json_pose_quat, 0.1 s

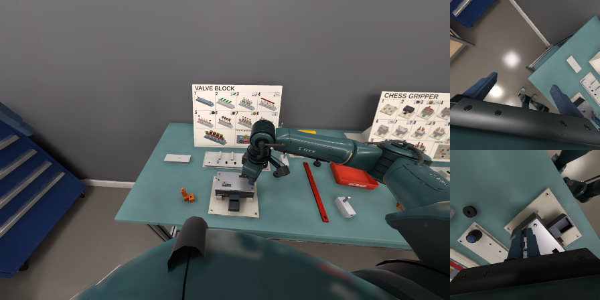R 392 -166 937, 0 0 -100, -73 68 0, 8. L 403 400 1210, 24 8 -97, 34 -94 0, 110. Base. Head -10 45. Camera 109 -15 1395, 70 -12 -71, -17 -98 0
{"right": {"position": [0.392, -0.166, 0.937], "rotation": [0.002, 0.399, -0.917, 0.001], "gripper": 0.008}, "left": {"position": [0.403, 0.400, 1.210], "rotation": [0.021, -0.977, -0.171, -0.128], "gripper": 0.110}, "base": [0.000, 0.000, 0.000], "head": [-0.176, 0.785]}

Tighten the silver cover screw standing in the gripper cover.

{"right": {"position": [0.394, -0.164, 0.937], "rotation": [-0.002, 0.150, -0.989, 0.001], "gripper": 0.000}}
